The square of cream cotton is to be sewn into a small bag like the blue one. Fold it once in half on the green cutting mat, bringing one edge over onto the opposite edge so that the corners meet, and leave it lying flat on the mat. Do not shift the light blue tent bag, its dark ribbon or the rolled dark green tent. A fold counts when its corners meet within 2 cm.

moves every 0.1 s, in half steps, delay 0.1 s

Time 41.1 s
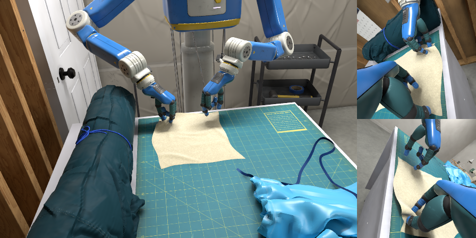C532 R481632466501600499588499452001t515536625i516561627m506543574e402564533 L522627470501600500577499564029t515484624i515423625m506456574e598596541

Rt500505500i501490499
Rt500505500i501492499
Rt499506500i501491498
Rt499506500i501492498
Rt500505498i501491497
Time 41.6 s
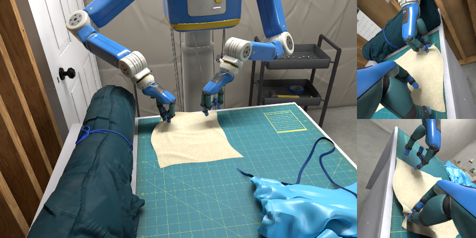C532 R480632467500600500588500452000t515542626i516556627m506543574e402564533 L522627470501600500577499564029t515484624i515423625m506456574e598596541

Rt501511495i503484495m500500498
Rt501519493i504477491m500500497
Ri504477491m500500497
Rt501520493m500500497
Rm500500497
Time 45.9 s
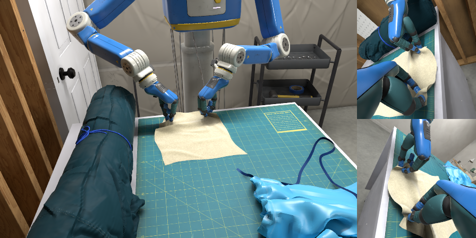C532 R483630465500600500588500452000t515542625i517555626m506545563e403565531 L518633473501600500576499565000t517459620i517444622m506457570e596598544

Lt500496500i500504500m500500497
Lt501494499i501506499m500500497
Lm500500497
Lt500492498i501507498m500500497
Li501508497m500499498
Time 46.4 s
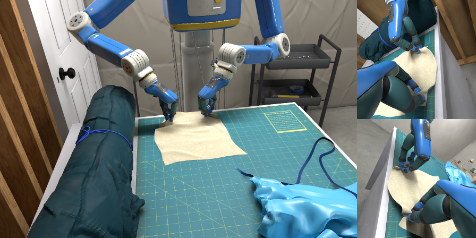C532 R483630465500600500588500452000t515542625i517555626m506545563e403565531 L518633473501600500576499565000t516459622i517444623m506456565e596598544

Lt500491497m500499498
Li501509497
Lm500499499
Lt501491497
hold
Lt501490497
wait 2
Lt501490496i502510496
hold
R501488504 L502488499
R500474506 L501474496
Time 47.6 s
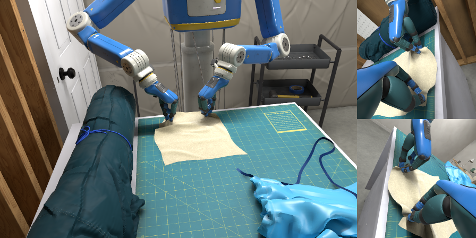C532 R483630465500600500588500452000t515542625i517555626m506545563e403564531 L518632473501600500576499565000t516459623i517444624m506455563e596598544

R501462504 L501458488
R503456497502500501500 L503448484
R505454485506500502500 L504446474504500501500
R504454472508500500500 L506446466508500502500
R506458464508500500500 L505454462510500503500
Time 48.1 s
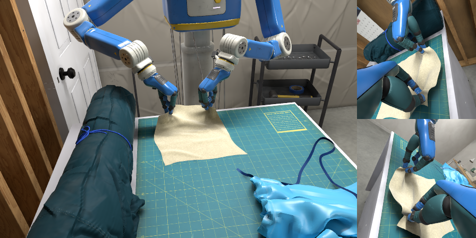C532 R483620463499600503588502452000t515542625i517555626m506545563e402560528 L518621468500600502576498565000t516459623i517444624m506455563e595595536

R506462464508500500500 L507458462510500501500
R505466470508500502500 L505464468508500500500
R502472478506500502500 L504468472506500500500
R502480486 L503478484504500501500
Le490496493
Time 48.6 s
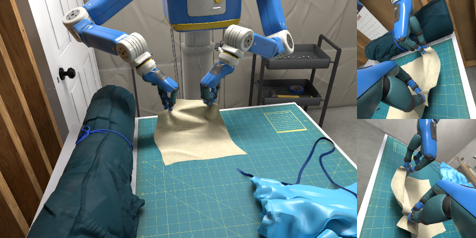C532 R483614456499600509588505453000t515542625i517555626m506545563e405558520 L519613460500600509576494565000t516459623i517444624m506455563e593590527

hold
hold
hold
hold
hold
R505496485502506501500 L506498485502492501500e507488483
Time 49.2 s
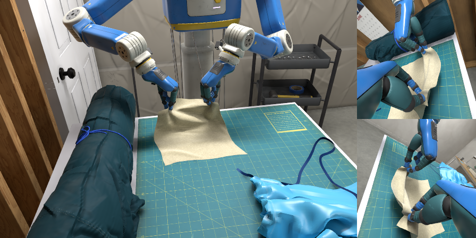C532 R483613456499600508588505453000t515542625i517555626m506545563e405558520 L519613460499600509576494565000t516459623i517444624m506455563e592590527

R508496465503512503500 L509498469504486499500e512476468
R512496445505520504500 L515496450507480498500e503472461
R515498436507524504500 L518498441507476498500e488476463
R514502431507526504500 L517502436507472498500e485474464
R514508431507526506500 L516510438507472498500e493466458
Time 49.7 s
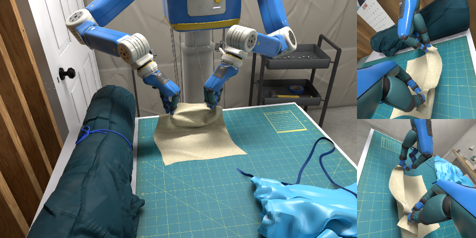C532 R485613445498599513581509442000t515542625i517555626m506545563e412560512 L522613450499599514566490575000t516459623i517444624m506455563e592585520

R515518436507520506500 L515518442506480500500e495466461
R516526440505512504500 L515530448506490500500e489474467
R516536446504506501500 L511538455504496501500e488476471
R512542453502502501500 L507542461504498501500e492474471
R511540462502500501500 L508540465e490476476
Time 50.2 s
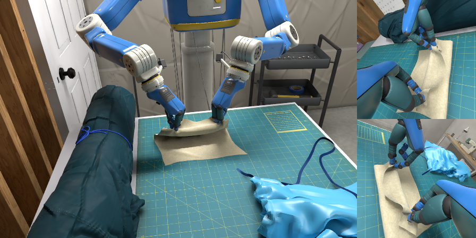C532 R489620430497598519573515433000t515542626i517554626m506545563e425563502 L524620437498598519556485581000t516459623i517444624m506455563e590578512

R509536469502500501500 L506534473502500501500
R509528476 L506526481
R507522483 L504520487
R505510491499500502500 L502510492
hold
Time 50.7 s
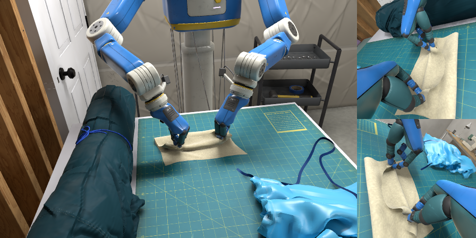C532 R490628423497598521573516433000t515541626i517554626m506545563e432565498 L525628431497598521556484581000t516459623i517444624m506455563e587575509

hold
hold
hold
hold
hold
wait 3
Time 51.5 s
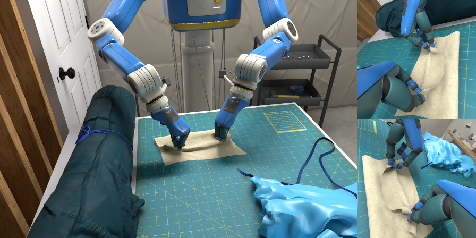C532 R490629423496598521572517433000t515541626i517554626m506545563e432565498 L525628430497598521556484581000t516459623i517444624m506455563e587575509

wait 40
R505496497 L506498495
R507496492 L507496490
L505496489
hold
hold
hold
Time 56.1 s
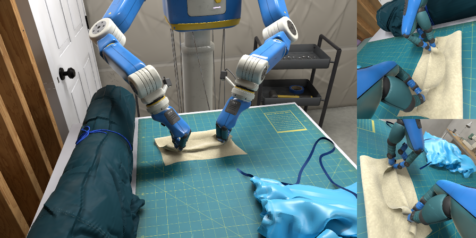C532 R491629421496598521572517433000t515541626i517554626m506545563e434564497 L526629428497598521556484581000t516459623i517444624m506455563e586574508

R501496502 L503496505
hold
hold
hold
hold
hold
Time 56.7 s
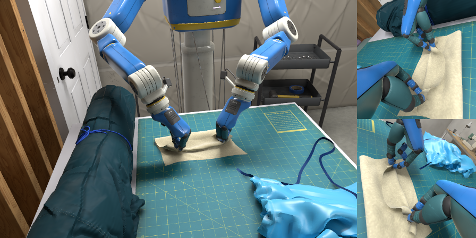C532 R491629421496598521572517433000t515541626i517554626m506545563e434564497 L526628429497598521556484581000t516459623i517444624m506455563e586574508

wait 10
R504496501 L504498495
R505496497 L505498489
L505496491
L503496497
hold
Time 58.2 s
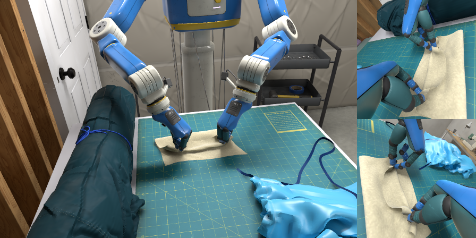C532 R491629420496598521572517433000t515541626i517554626m506545563e435564496 L527629427497598521556484581000t516459623i517444624m506455563e585573507

hold
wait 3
Rt501515494i502483493m500500501 Lt500493498i501507498m500501501
Rt500501498i500497498m500499505 Lt500503500i500499500m500502504
Rt500488499i499510500m500500508 Lt499513501i498491501m500503508
Rt500485499i499515500m500499509 Lt499515502i498488502m500501506
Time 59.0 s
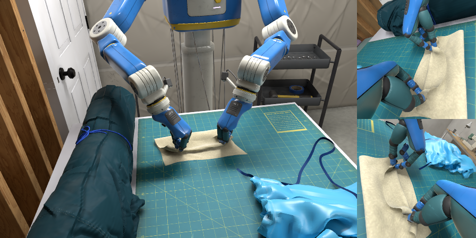C532 R491629420496598521572517433000t515541625i516555626m506544566e435564496 L527629427497598521556484581000t516460623i517444624m507456565e585573507

Rt500485499i499514499 Lm500500504
Rt500493500i500506499m500499504 Lm500500502
Lt500502500i500499500m500500502
Lm500500502
Lm500500502
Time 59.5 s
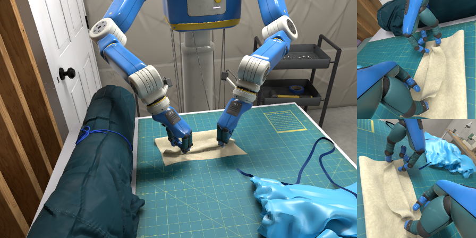C532 R491629420496598521572517433015t515526624i516568625m506543574e435564496 L527629427497598521556484581014t515474624i515432626m507457573e585573507

hold
Lm500499502
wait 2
R502486507490496499500 L500486506492502500500
R501474511480492498500 L499474510482504497500
R501466517470488497500 L497466516470506495500
R504466520466486496500 L494468521464506494500
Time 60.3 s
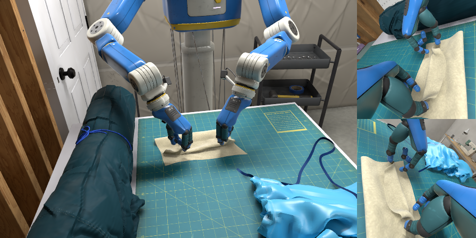C532 R491625421497599510575509435015t515526624i516568625m506543574e429565500 L526625427500599511558492581014t515474624i515432626m507456574e589575509

R510478528462486495500 L486478527462508493500
R516490532459484496500 L479490529461508493500
R518500537459484496500 L476500531460508494500
R520500537459484496500 L474502532460508494500
R520502537460484494500 L474502532460508494500
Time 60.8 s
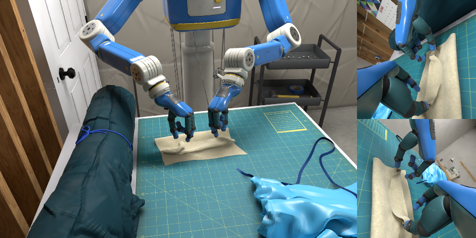C532 R495623427501597477583486446015t515526624i516567625m506543574e420569512 L522623432505597478563514576014t515474624i515432626m507456574e594584520

R519502535461484497500 L474502532461508493500
R516510530468486497500 L479510527466508494500
R514518523473490498500 L484518520474506496500
R508530507484494497500 L496528507484504497500
R505532491 L504532495
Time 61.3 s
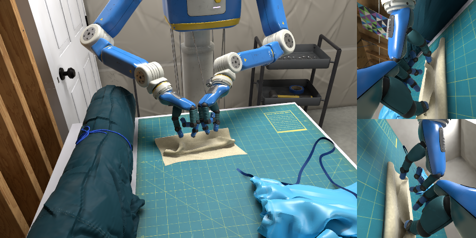C532 R498626432507588454587472460014t515526624i516567625m506543574e417575522 L517626437507589454568529567014t515474624i515433626m507456574e593591529

R502522471 L511524478
R502510459 L515512465
R500500452 L517500457
R498498451 L519496456
R498496451 L521494458
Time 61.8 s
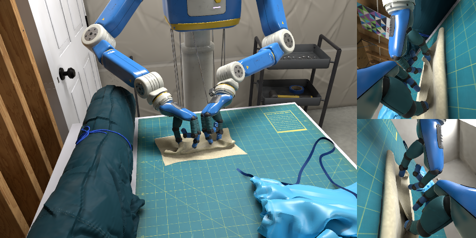C532 R498630422508588454587472460014t515526624i516567625m506543574e421572513 L520630428507588454568530567014t515474624i515432626m507456574e592588525

R497494453 L520494460
R498494458 L519496464
R498494464 L516494467
R500494477 L512496481
hold
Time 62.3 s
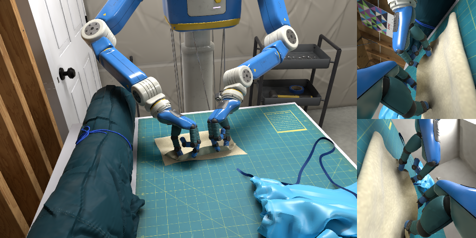C532 R497630412508588454587471460014t515526624i516567625m506543574e424566505 L523630419507588454568530567014t515474624i515432626m507456574e592584519

hold
hold
L501496502
R501496502
hold
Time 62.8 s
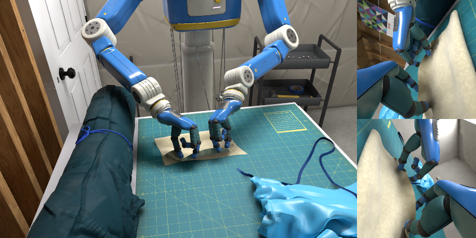C532 R497630412508588454587471460014t515526624i516567625m506543574e424566504 L524630419507588454568530567014t515474624i515432626m507456574e592584519

R496498501 L499498498
R491498502 L496498493
R485498502 L502498492
R482496503 L511498497
R479496500 L521498506
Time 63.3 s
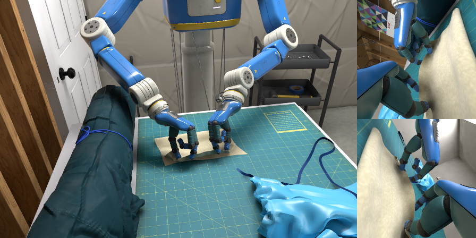C532 R494630412508588454587472460014t515526624i516567625m506543574e423565504 L524630418507588454568530567014t515474624i515432626m507456574e591583518

R480496498 L525498514
R481496492 L528498517
R484496491 L527498514
R483496487e505496491 L527496506
R484498485 L528496496
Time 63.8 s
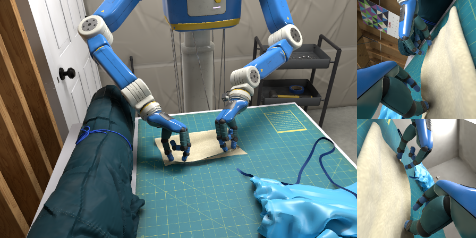C532 R489630409508588454587471460014t515526624i516567625m506543574e422563504 L530630420507588454568530567014t515474624i515432626m507456574e597584521

R482496482 L529496488
R486496483 L530498484
R486496483 L529496486
R486496483 L529494486
R487490486 L527492487
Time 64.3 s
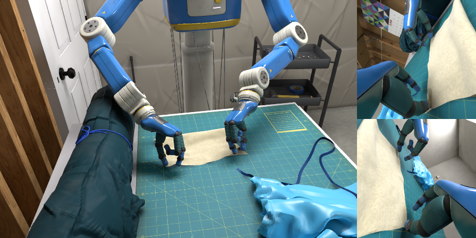C532 R485630404508588454587472460014t515526624i516567625m506543574e424565504 L536630416507588454568530567014t515474624i515432626m507456574e601581519

R491486489 L524488488
R492478491 L521482492
R495476494 L516476494
R499480498 L509478498
hold
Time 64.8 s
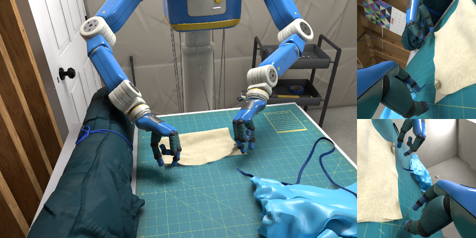C532 R483626402508588454587472460014t515526624i516567625m506543574e424564503 L540626414507588453568530567014t515474624i515432626m507456574e604578517

hold
hold
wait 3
R503494503
hold
R501494502
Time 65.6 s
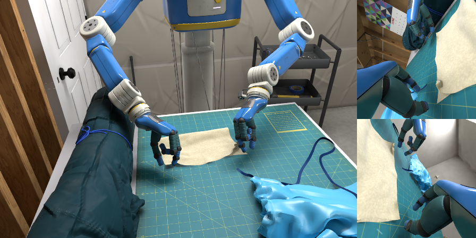C532 R483626402508588454587472460014t515526624i516567625m506543574e424563503 L541626414507588453568530567014t515474624i515432626m507456574e604578517

hold
hold
R501486502507506496500t500488500i500513500 L499490504e502492492
R501472502514510489500t500483500i500517500 L497484503
R500458500521516485500 L494478505
R499456504524518482500 L491480508
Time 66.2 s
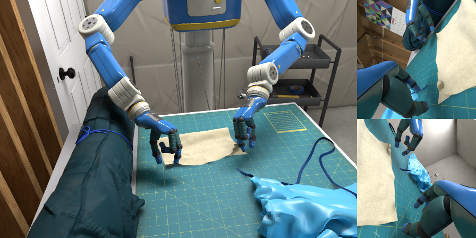C532 R483623402509590458584470455033t515514625i516581625m506543575e423560501 L540625414507588454568530567014t515474624i515432626m507456574e605577517

R496450505527522479500 L485480510
R495452511530522477500e483462493 L480484513
R495458511530522477500e486466492 L478490512
R495468511530522477500 L480494511
R494474513530522477500 L482496511
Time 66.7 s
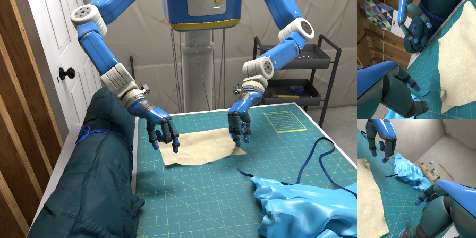C532 R482614404520595478569470434040t515509624i516584625m506543575e418552500 L536622416507588454568530567014t515474624i515432626m507456574e603579517

R492474512530522477500 L480494513
R494474515530520477500 L477496514
R494472515530520477500 L475496514
R493472517530522477500 L475498514
R493472517529522479500 L475498514
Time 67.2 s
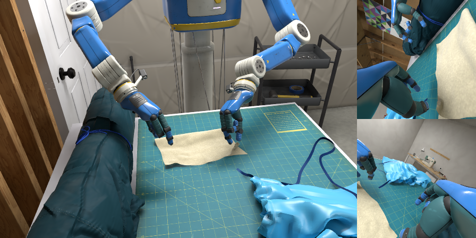C532 R481608407536593497550478416040t515509624i516584625m506543575e415548501 L530621418507588454568530567014t515474624i515432626m507456574e600581517

R491474518529522479500 L480498513
R491474516527522479500 L482498511
R492474519527520479500 L482498511
R493476517525518480500 L482498511
R494480515522516483500 L485496510
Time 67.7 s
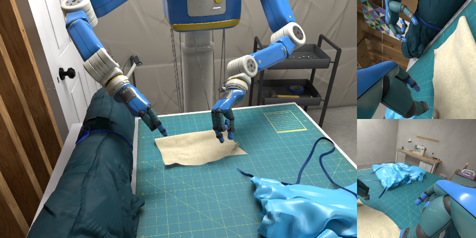C532 R479602411552585510531492405040t515509624i516584625m506543575e412545503 L525622421507588454568530567014t515474624i515432626m507456574e596582518

R495484511517514486500 L487496509
R500488508511508491500
hold
L501498502
hold
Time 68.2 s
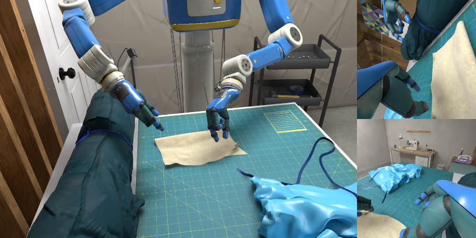C532 R478600413560578514523500403040t515509624i516584625m506543575e411544504 L522622422507588454568530567014t515474624i515432626m507456574e595583518

hold
L503504503
L507512504
L510522507
L513524506
L513526506
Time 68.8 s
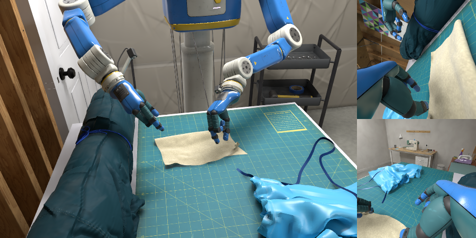C532 R478600413560578514523500403040t515509624i516584625m506543575e411544504 L523625422507588454568530567014t515474624i515432626m507456574e595584520

L516524503
L520518497
L528508491
L529502486
L532498484
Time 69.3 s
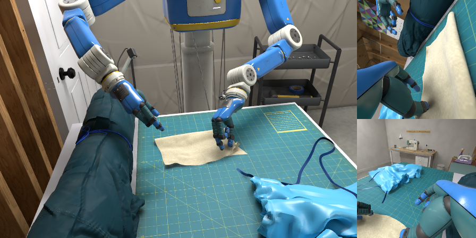C532 R478600413560578514523500403040t515509624i516584625m506543575e411544504 L528630421507588454568530567014t515474624i515432626m507456574e597584520

L532498484
L532498484
L532496484
L532494484
L531492486
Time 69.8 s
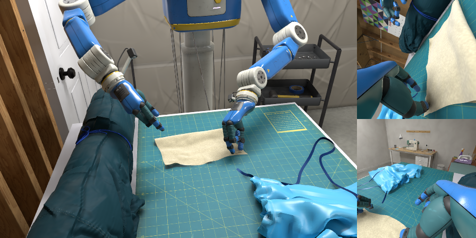C532 R478600413560578514523500403040t515509624i516584625m506543575e411544504 L535630417507588453568530567014t515474624i515432626m507456574e601581518

L527488487
L524480488
L517474492
L511480497
hold
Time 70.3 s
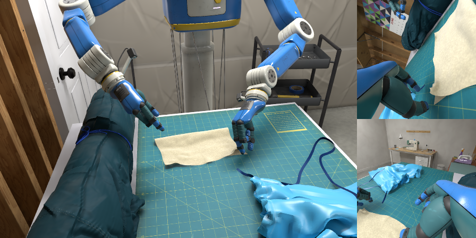C532 R478600413560578514523500403040t515509624i516584625m506543575e411544504 L540627414507588454568530567014t515474624i515432626m507456574e605578516

hold
hold
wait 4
R517502507496494505500t500505500i500496500e507492490 L506480502506496508500t500503500i500497500
R535506510493486510500t500514500i500487500e516496482 L512464501514494515500t500515500i500485500
R550510513489480516500 L523446500520490523500t500516500i500484500
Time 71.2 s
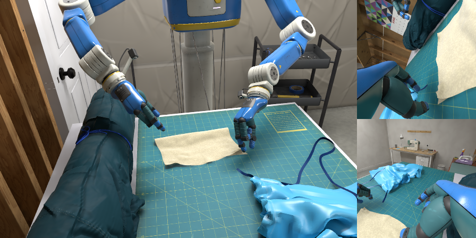C532 R480601414558580515527499404032t515514625i516579625m506543575e411543503 L541623414504590457566530569021t515478625i515428626m507456574e606576516

R560516516488476519500t500511500i500488500 L529442502524488526500
R566518517486474521500t500509500i500489500 L534444506527486529500
R568516518486472521500t500509500i500491500 L537450509527488529500
R569518520486472521500t501508498i501491498m500500499 L542460512529488529500t500501500
R569518520486472521500t500503500i500498500m500501500 L542466512529488529500
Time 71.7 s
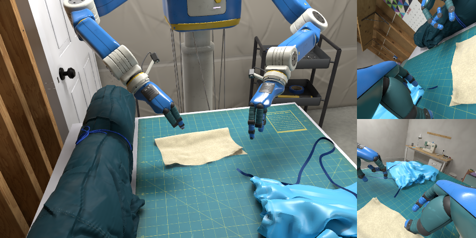C532 R495606417540590516548494412007t515530624i516562625m506543574e418544497 L548612415486596477551527582039t515490624i515416626m507456574e615569514

R569518520483472522500t501509497i501491497m500500499e539496468 L544472513529486529500
R569520520483470522500t502521492i503480492m500500497e543496467 L547472512529486529500
R567520520485470523500t500503499i500498499m500499500 L548474514529486529500
R567524520486472521500t501507498i501496499m500500498 L547474516527488529500
R569532520486472521500t499492503i498509504m500500502 L547476516527486529500
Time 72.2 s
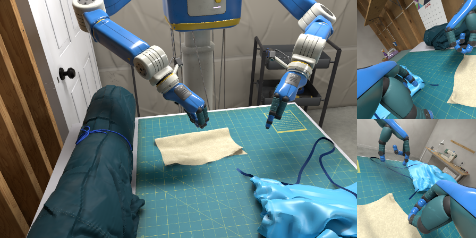C532 R510612421520597511568494427000t516540621i517553622m506543573e428543490 L558606419464593497536517592039t515491624i515416626m507456574e621566517

R573540521486472521500t499491503i498509503 L547476516527486529500
R569544520486474519500 L544476515528488527500
R563548519487478517500 L540480514526490526500
R553546518489480516500 L536482511520490523500
R544534513490484512500 L528486510516492517500e512494503
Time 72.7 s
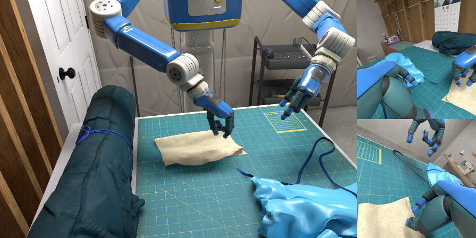C532 R525623425503600503582499443006t515531624i515562625m506543574e441548485 L568601422444582511524503597039t515491624i515416626m507456574e625565520

R526520510494490507500e532506491 L514488508510496509500
R508506507
hold
R497496503500500500500 L498498501
hold
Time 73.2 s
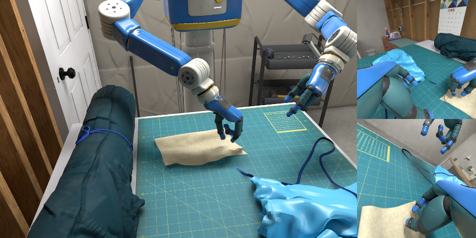C532 R528626426500600500585500447007t515531624i515562625m506543574e445548484 L570600423440579513522500598039t515491624i515416626m507456574e627564520

hold
R504496499501508502500t500492500i500508500
R509494497505516506500
R514490494506524508500
R514490494506528508500
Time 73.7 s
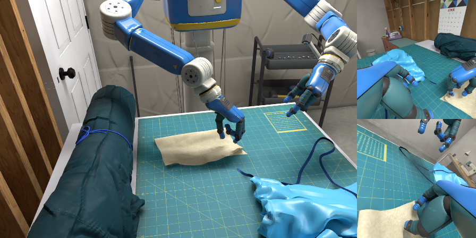C532 R530626425497600503580504440017t515524624i515569625m506543574e448548482 L570600423440579513522500598039t515491624i515416626m507456574e627564520

R517490492508530509500
R519494491508530509500
R522500488506520508500
R522510488
R515516490
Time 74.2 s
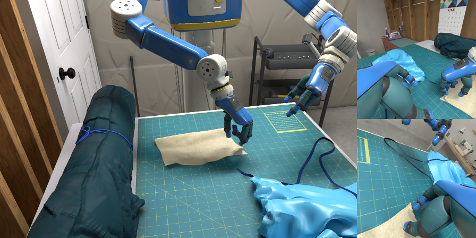C532 R535626423492599509567513426018t515523624i515570625m506543574e457547480 L570600423440579513522500598039t515491624i515416626m507456574e627564520

R507520496498500499500
R500520500
R499516504 L497496503
R497508503
hold
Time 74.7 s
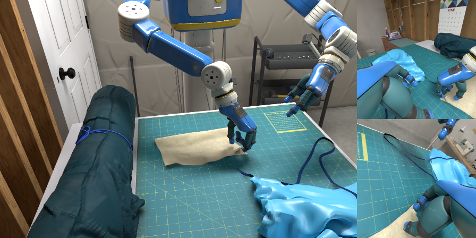C532 R536631422492599509567512426018t515523624i515570625m506543574e460550481 L570600423440579513522500598039t515491624i515416626m507456574e627564520

hold
hold
hold
R495498503
hold
R495498503
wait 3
